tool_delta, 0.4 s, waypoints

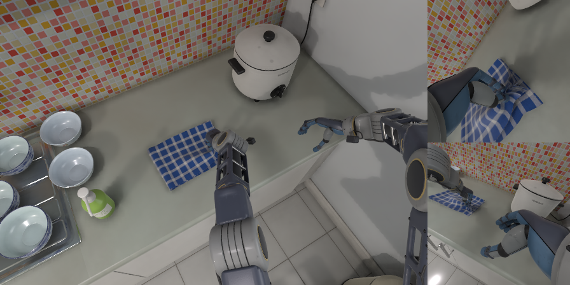R 298 743 416, -49 83 -27, -49 0 87, 57, tips 13 5 105, 18 74 105, 3 74 105, -10 75 102. L 9 875 466, 0 100 0, 49 0 -87, 0, tips 11 -29 105, 18 -41 105, 4 -42 106, -11 -39 103. Camera 1759, 0 88 48, 100 0 0

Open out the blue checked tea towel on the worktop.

R500500500500500500501t500500500i500500500m500500500r500500500 L450501406511517501499t508458474i497524485m500513492r500501499
